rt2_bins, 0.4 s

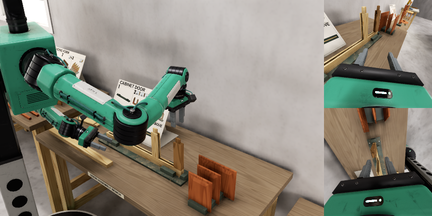R 534 -403 1100, -1 0 -100, -96 -27 0, 42. L 301 -142 929, 65 -69 -31, -73 -68 -1, 61. Base. Camera -114 -1390 1775, 45 77 -46, 85 -52 -3

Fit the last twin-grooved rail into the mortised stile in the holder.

0 128 129 128 128 128 128 158 138 186 119 173 159 127 120 128 128 128
